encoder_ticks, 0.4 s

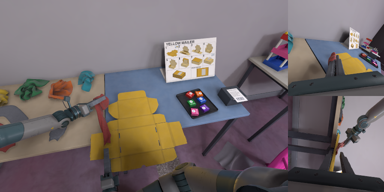R joints 22 1 -104 81 -66 -98 15, 447 111 789, 100 3 0, 0 0 100, 33. L joints 62 39 -101 79 -116 -18 39, 754 110 878, 63 -74 -24, -56 -64 52, 3. Torso joints 788. Base. Camera 134 -15 1514, 67 -15 -73, -21 -98 0
2303,2055,862,2964,1297,936,2214,33,2748,2494,896,2945,727,1839,2487,3,788,0,0,2048

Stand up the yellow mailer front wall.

2314,2078,900,3143,1390,916,2080,0,2753,2492,888,2942,723,1834,2495,0,789,0,0,2048
